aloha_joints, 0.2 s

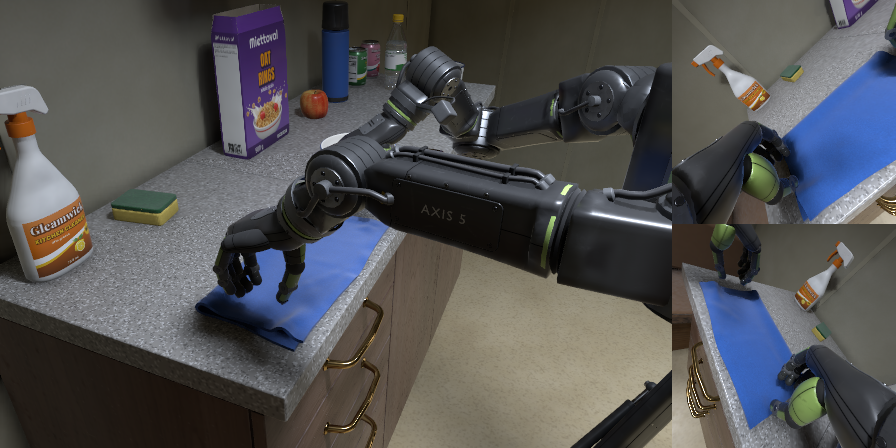R joints 6 62 17 134 54 -96 38, 388 -371 61, 4 -1 -100, 98 -17 4, 29, tips 15 25 124, 21 69 125, 4 69 125, -12 67 121, -28 70 109. L joints 95 -9 -96 48 95 -45 4, 590 -194 61, 6 -8 -99, -59 80 -10, 30, tips 15 -24 124, 21 -69 125, 4 -69 125, -12 -67 122, -27 -68 109. Torso joints 350. Camera 709 340 453, -32 -81 -49, -93 36 0
[1.655, -0.152, -1.673, 0.843, 1.665, -0.792, 0.069, 0.31, 0.015, -0.024, 0.124, 0.021, -0.069, 0.125, 0.004, -0.069, 0.125, -0.012, -0.067, 0.122, -0.027, -0.068, 0.109, 0.099, 1.084, 0.288, 2.344, 0.948, -1.672, 0.672, 0.31, 0.015, 0.025, 0.124, 0.021, 0.069, 0.125, 0.004, 0.069, 0.125, -0.012, 0.067, 0.121, -0.028, 0.070, 0.109, 0.350]

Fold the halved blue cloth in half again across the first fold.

[1.656, -0.152, -1.673, 0.844, 1.665, -0.792, 0.070, 0.33, 0.015, -0.024, 0.124, 0.021, -0.070, 0.125, 0.004, -0.070, 0.125, -0.012, -0.070, 0.122, -0.028, -0.072, 0.109, 0.099, 1.084, 0.288, 2.344, 0.948, -1.672, 0.672, 0.32, 0.015, 0.024, 0.124, 0.021, 0.070, 0.126, 0.004, 0.070, 0.125, -0.012, 0.070, 0.122, -0.027, 0.072, 0.109, 0.350]
